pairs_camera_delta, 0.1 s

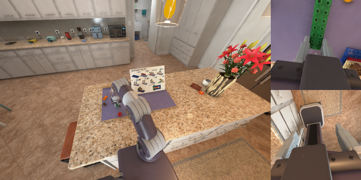R 406 442 297, 0 71 70, 24 68 -69, 94. L -182 153 930, -4 58 81, 96 -20 19, 31. Base. Head 76 45. Camera 1743, 0 -71 -70

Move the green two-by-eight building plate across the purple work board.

R: position x=+0 y=-1 z=+0 | L: position x=-10 y=+21 z=+8 rotation rx=-0.3 ry=-0.3 rz=+0.1 grip=-31 | base forward=+0 left=+0 turn_left=+0.0
